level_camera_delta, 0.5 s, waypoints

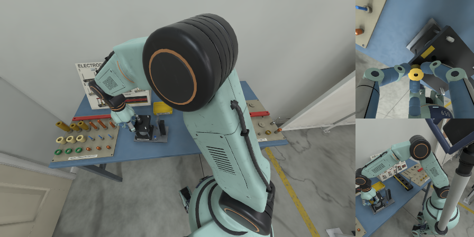R -240 511 318, 0 100 0, 99 0 17, 19, tips 0 -16 146, 16 10 146, -15 9 146. Base. Head -24 54. Camera 1520, 0 81 58, 100 0 0

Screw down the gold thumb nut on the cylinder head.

R500500500500396501485t500512494i484489491m517492491 B500500500
